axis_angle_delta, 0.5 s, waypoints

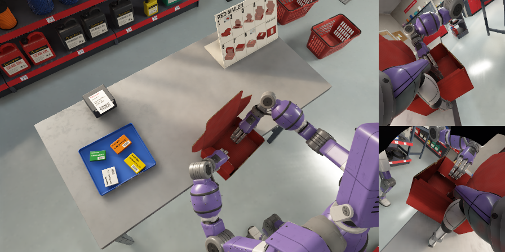R 516 -113 15, 0 4 -100, -15 99 4, 96, tips 15 -12 123, 21 104 125, 4 106 125, -12 107 122. L 458 100 47, 3 -14 -99, -17 98 -14, 64, tips 15 -7 125, 21 -87 126, 4 -86 125, -12 -87 122. Base. Camera 266 486 1235, 32 -29 -90, -58 -81 6

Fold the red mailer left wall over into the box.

right position: -0.1 -0.1 -1.1; rotation: -0.98 0.21 -0.06 2.3; thumb: 0.0 0.0 0.0; index: 0.0 0.2 0.0; middle: -0.2 0.0 0.1; ring: 0.0 -0.1 0.0
left position: 0.0 0.8 -1.3; rotation: -0.97 -0.24 0.07 0.5; gripper: 6.4; thumb: 0.0 0.0 0.0; index: 0.0 0.1 -0.1; middle: 0.1 0.0 0.0; ring: 0.0 0.0 0.0
base: 0.0 0.0 0.0
